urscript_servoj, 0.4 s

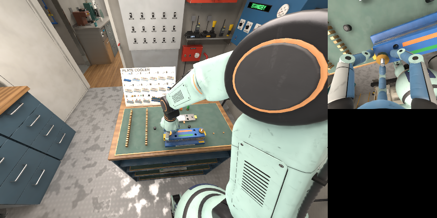R joints -22 16 124 -2 36 162, 360 149 108, 0 0 -100, -75 -66 0, 44, tips 0 -30 147, 26 14 146, -26 15 147. Torso joints 321. Base. Head -5 49. Camera 46 204 680, 66 -5 -75, -8 -100 0
servoj([-0.3890, 0.2803, 2.1727, -0.0367, 0.6251, 2.8331])
rq_move(177)
set_thumb([0.000, -0.030, 0.147])
set_index([0.026, 0.014, 0.146])
set_middle([-0.026, 0.015, 0.147])
set_torso([0.321])
set_base([0.000, 0.000, 0.0000])
set_head([-0.0797, 0.8490])

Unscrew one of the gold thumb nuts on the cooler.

servoj([-0.3894, 0.2804, 2.1726, -0.0373, 0.6253, 2.8299])
rq_move(204)
set_thumb([0.000, -0.021, 0.147])
set_index([0.019, 0.011, 0.147])
set_middle([-0.019, 0.010, 0.147])
